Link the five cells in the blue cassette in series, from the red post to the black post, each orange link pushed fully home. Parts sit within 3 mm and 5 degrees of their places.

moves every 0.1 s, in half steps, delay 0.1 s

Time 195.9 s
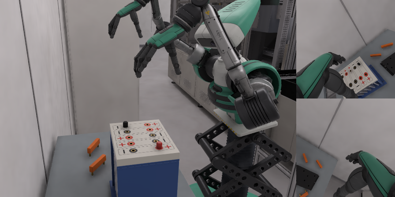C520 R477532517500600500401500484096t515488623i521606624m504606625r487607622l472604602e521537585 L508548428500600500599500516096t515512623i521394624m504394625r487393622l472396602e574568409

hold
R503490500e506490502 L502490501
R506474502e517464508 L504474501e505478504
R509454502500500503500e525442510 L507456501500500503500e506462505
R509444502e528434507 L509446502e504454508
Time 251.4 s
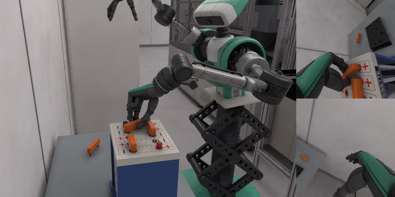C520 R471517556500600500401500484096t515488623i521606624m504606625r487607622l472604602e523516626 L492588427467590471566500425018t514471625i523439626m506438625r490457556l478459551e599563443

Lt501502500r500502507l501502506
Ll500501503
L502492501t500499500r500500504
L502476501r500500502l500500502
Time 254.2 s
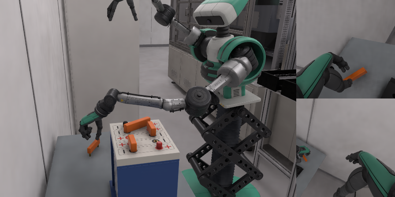C520 R471517556500600500401500484096t515488623i521606624m504606625r487607622l472604602e523515626 L442636491501600501597500476026t515474625i523433625m506433625r490459566l479461560e548590478

hold
L500500500
L500502500t500502500i501497500m500498500
L501508506t500505500i501495500m500495500
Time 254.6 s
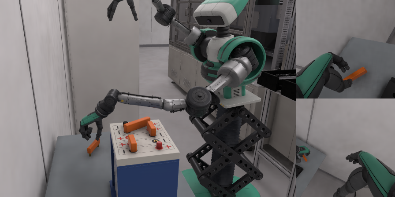C520 R471517556500600500401500484096t515488623i521606624m504606625r487607622l472604602e523515626 L442637491500600501597500476026t515474625i523433625m506433625r490459566l479461560e548590478

L503516510
L502524507i500497500
L500530503
L502530501
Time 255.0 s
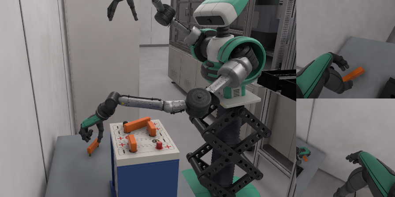C520 R471517556500600500401500484096t515488623i521606624m504606625r487607622l472604602e523515626 L442643493501600501597500476035t515478625i524428625m506428625r490459566l479461560e548592479

L502524501
L501514498
hold
hold
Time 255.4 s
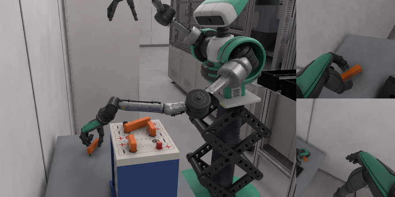C520 R471517556500600500401500484096t515488623i521606624m504606625r487607622l472604602e523515626 L442645493500600501597500476036t515478625i524428625m506428625r490459566l479461560e549593480

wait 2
Lt500496500i500503500m500503500
Lt500494500i500505500m500505500
Lt500494500i500505500m500505500
Lt500495500i500505500m500505500
Lt500495500i500505500m500505500
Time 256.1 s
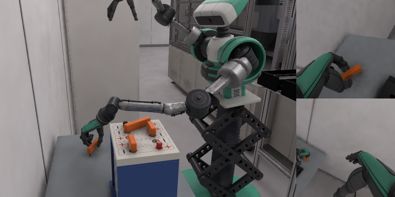C520 R471517556500600500401500484096t515488623i521606624m504606625r487607622l472604602e523515626 L442645492500600501597500476024t515472625i524433625m506433625r490459566l479461560e549593480

Lt500495500i500505500m500505500
Lt500496500i500506500m500505500
Lt500495500i500506500m500505500
Lt500495500i500506500m500505500
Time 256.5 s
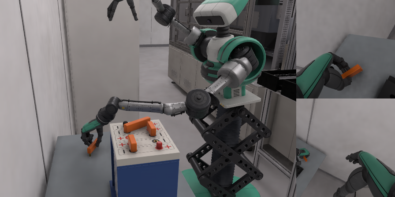C520 R471517556500600500401500484096t515488623i521606624m504606625r487607622l472604602e523515626 L442645492500600501597500476014t515468625i524439626m506439626r490459566l479461560e549593480

Lt500498499i500502499m500501499
Lt501490497i499504498m500503498r500500498l500499499
Lt502483494i498507497m499506497r500500497l500500497
Lt502479492i498510497m499509496l501500497
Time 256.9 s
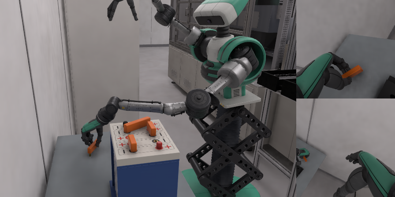C520 R471517556500600500401500484096t515488623i521606624m504606625r487607622l472604602e523515626 L442645492500600501597500476012t515467625i524440625m507440625r490459566l479461559e549593480

Lr500500497l501500497
Li498511496m500510496r500500497l501499497
hold
Lr500500497l500500498
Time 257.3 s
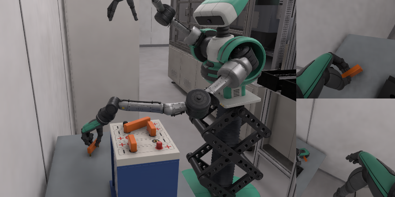C520 R471517556500600500401500484096t515488623i521606624m504606625r487607622l472604602e523515626 L442645492500600501597500476011t515466624i524440626m507440625r490459561l479460555e549593480

L500496500r500500497l500500498
L500480500
L500458500r500499497l500499498
L502438497500492500500
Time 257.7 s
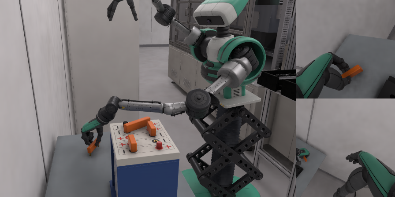C520 R471517556500600500401500484096t515488623i521606624m504606625r487607622l472604602e523515626 L442643492500600500597500476011t515466624i524441625m507440625r490460559l479460553e549592479

L508422493500482500500
L517410483500474500500
L522404472500470500500r499499499l500499499
L530404460500466500500e517472460
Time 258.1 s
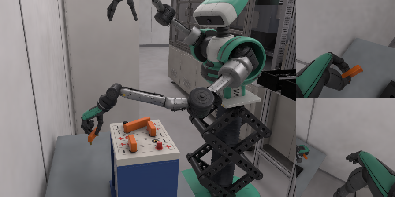C520 R471517556500600500401500484096t515488623i521606624m504606625r487607622l472604602e523515626 L444626490500600500600500490011t515466624i524441625m507440625r490459557l479459552e551588473

L535406453500466500500
L538412449500464497500
L538414449500464497500
L541416446501462498500
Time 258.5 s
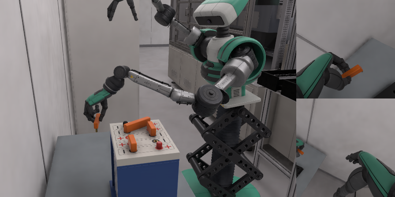C520 R471517556500600500401500484096t515488623i521606624m504606625r487607622l472604602e523515626 L451606480500600500599500516011t515466624i524441625m507440625r490458556l478458551e555582465

L543416443500462500500
L546424439498462499500
L544432435500462497500
L545434431501464498500
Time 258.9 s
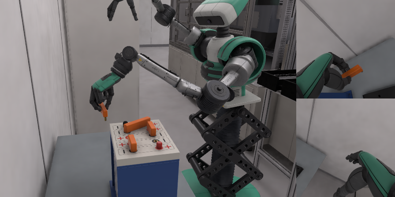C520 R471517556500600500401500484096t515488623i521606624m504606625r487607622l472604602e523515626 L462588465499600500589501546011t515466624i524441625m507440625r490458556l478458551e559577460

L545432428501464498500
L546438427498462499500
L547448425498462499500e515468481
L551460423500462497500
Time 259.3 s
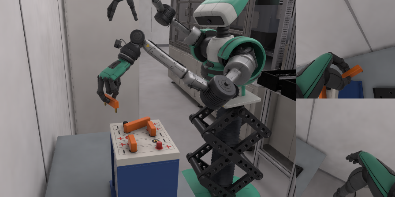C520 R471517556500600500401500484096t515488623i521606624m504606625r487607622l472604602e523516626 L470576452499600500575501566011t515466624i524441625m507440625r490458556l478458551e562571456

L555468418501462498500
L557474413500464500500
L558482411498464499500
L556492411498466499500
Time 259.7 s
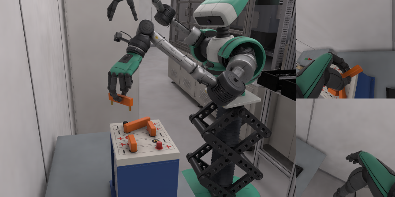C520 R471517556500600500401500484096t515488623i521606624m504606625r487607622l472604602e523516626 L483570431500600500551500586011t515466624i524441625m507440625r490458556l478458551e568567452

L554504413500468500500
L549518416500470500500
L544528423498474499500
L532536444498480499500e529500490
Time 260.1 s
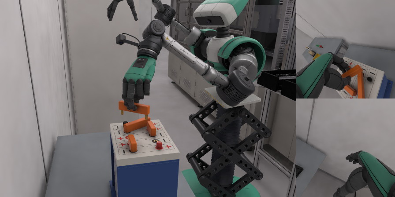C520 R471517556500600500401500484096t515488623i521606624m504606625r487607622l472604602e523516626 L494573413500600500531500595011t515466624i524441625m507440625r490458556l478458551e575567449

L520536465500486500500
L512534484500492500500
L505532497
L502518501
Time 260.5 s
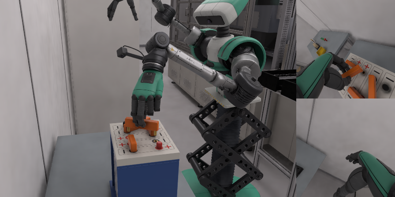C520 R471517556500600500401500484096t515488623i521606624m504606625r487607622l472604602e523515626 L497581408500600500525500597011t515466624i524441625m507440625r490458556l478458551e579568447

hold
L502498501
hold
Lt503481494m498510495r500499499
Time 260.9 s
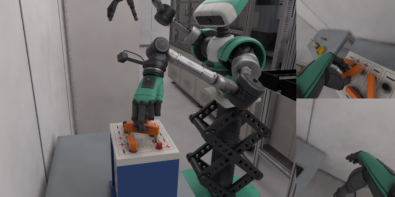C520 R471517556500600500401500484096t515488623i521606624m504606625r487607622l472604602e523515626 L497581408500600500525500597011t515466624i524441625m507440625r490458556l478458551e580569447

L500502500499496502500
L502504501497494500500
L502506501
L500508500500498500500
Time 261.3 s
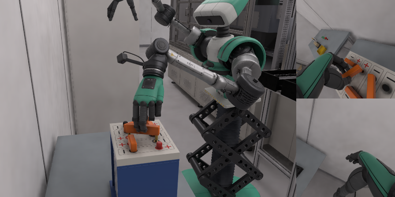C520 R471517556500600500401500484096t515488623i521606624m504606625r487607622l472604602e523515626 L497582408500600499522501597011t515466624i523441625m505441625r490457556l478458551e580569447

L500508500
L500510500
L500512500
L500514500
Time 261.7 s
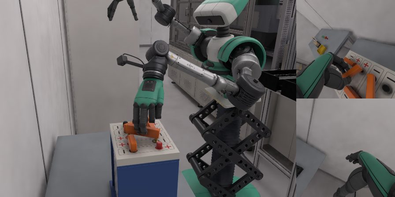C520 R471517556500600500401500484096t515488623i521606624m504606625r487607622l472604602e523515626 L497584408499600499522501598011t515467624i523441625m505441625r490457556l478458551e580569447

L499518502
L497520500
L498502499500500500500
L497500498501500498500t502480493i499509497m501508497
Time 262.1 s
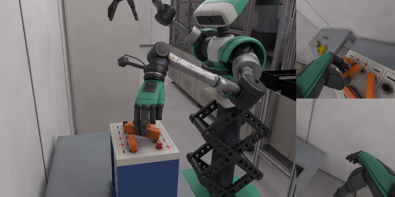C520 R471517556500600500401500484096t515488623i521606624m504606625r487607622l472604602e523515626 L497584408499600499522502598011t515467624i523441625m505441624r490457556l478458551e581570447

hold
hold
L498502503
hold
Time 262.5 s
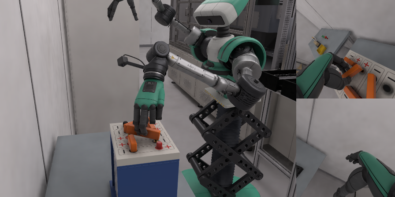C520 R471517556500600500401500484096t515488623i521606624m504606625r487607622l472604602e523515626 L497585408499600499522501598011t515467624i524441625m507441625r490457556l478458551e581570447

hold
L499500502497502495500
L496500505494506488500
L495504503494506488500
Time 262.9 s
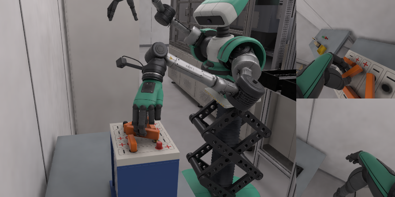C520 R471517556500600500401500484096t515488623i521606624m504606625r487607622l472604602e523515626 L497585409505600497524502597011t515467624i524441625m507441625r490457556l478458551e579570448

L494508501
L497510500
L500510500
L500510500
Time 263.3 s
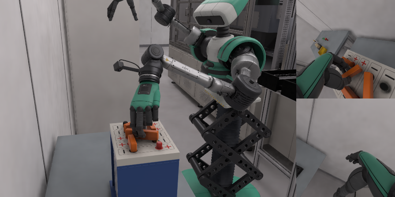C520 R471517556500600500401500484096t515488623i521606624m504606625r487607622l472604602e523515626 L496587409506600496525503597011t515467624i524441625m507441625r490457556l478458551e578570448

L499512502
L499514502
L497518500
L498520499
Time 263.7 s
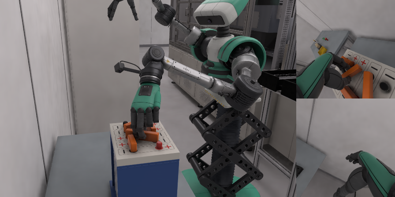C520 R472517557500600500401500484096t515488623i521606624m504606625r487607622l472604602e523515626 L497588409505600495524503597010t515466624i524441625m507440625r490457556l478458551e579571448

hold
L497502498500500500500
L498502499
hold
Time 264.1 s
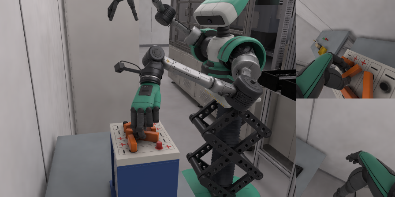C520 R471517556500600500401500484096t515488623i521606624m504606625r487607622l472604602e523515626 L496587409505600495524504597011t515466624i524441625m507441625r490457556l478458551e579571448

hold
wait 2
L498500499
hold
hold
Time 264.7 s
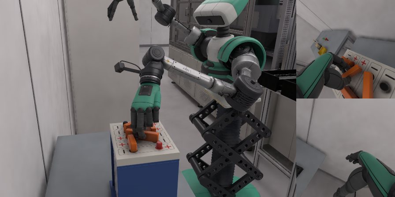C520 R471517556500600500401500484096t515488623i521606624m504606625r487607622l472604602e523515626 L497587409505600495524503597011t515466624i524441625m507440625r490457556l478458551e579571448

hold
hold
L500500500t503480493m499509496
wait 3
Lt502487496i499507498m499506497
Lt500497499i500502499m500502499
Lt500501500i500499500m500499500
Lt500501500i500498500m500499500
Lt500502500i500498500m500498500
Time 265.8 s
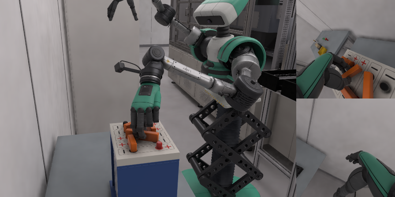C520 R471517556500600500401500484096t515488623i521606624m504606625r487607622l472604602e523515626 L497587408505600495524503597014t515468624i524440625m506439625r490457556l478458551e579571448

Lt500502500i500497500m500497500
Lt500504500i500495500m500496500
Lt500503500i500495500
Li500495500
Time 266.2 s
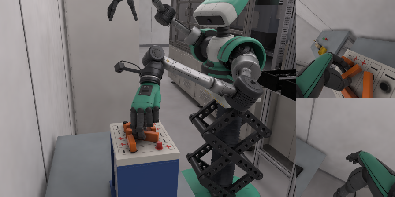C520 R471517556500600500401500484096t515488623i521606624m504606625r487607622l472604602e523515626 L497587409505600495524504597021t515472625i524437625m506435625r490457556l478458551e579571448

hold
L498496499
L498484499501500498500i501497501
L498470499
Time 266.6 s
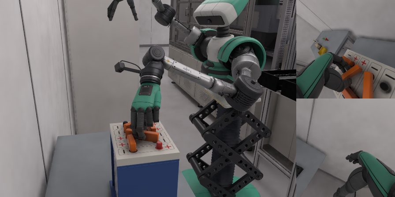C520 R471517556500600500401500484096t515488623i521606624m504606625r487607622l472604602e523515626 L496587408505600495524503597023t515472624i524434625m506435625r490457556l478458551e578570448

L503450500i500501500r500500501
L509434502r500502504l500501504
L517418504r500501503l500501503
L528408507r500502507l501502506
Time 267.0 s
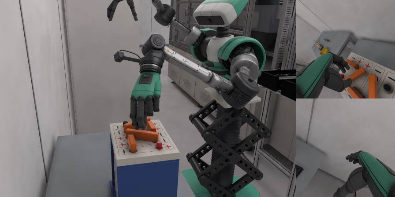C520 R471517556500600500401500484096t515488623i521606624m504606625r487607622l472604602e523515626 L497575408506600496525503597023t515472624i524434625m506435625r490458558l478459553e575566449

L538404507t500499500l500501503
L538418507r500500504l500500503
L525454504r500500502l500500502
L509486502r500500502l501501503
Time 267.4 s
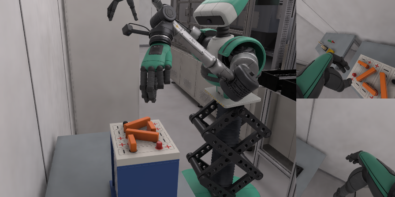C520 R471517556500600500401500484096t515488623i521606624m504606625r487607622l472604602e523515626 L505557410506600496524503597022t515471624i524434625m506435625r490459564l478460557e575561448

Ll501501502
hold
hold
hold
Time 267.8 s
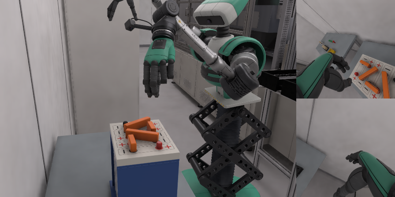C520 R471517556500600500401500484096t515488623i521606624m504606625r487607622l472604602e523515626 L505557410506600496524503597022t515471624i524434625m506435625r490460566l479461559e574561448

hold
hold
hold
hold
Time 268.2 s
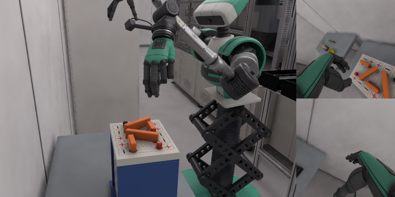C520 R471517556500600500401500484096t515488623i521606624m504606625r487607622l472604602e523515626 L505557410506600496524503597022t515471624i524434625m506435625r490460566l479461559e574561448

hold
hold
hold
hold
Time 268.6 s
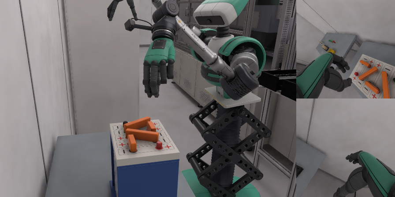C520 R471517556500600500401500484096t515488623i521606624m504606625r487607622l472604602e523515626 L505557410506600496524503597022t515471624i524434625m506435625r490460566l479461559e574561448

done
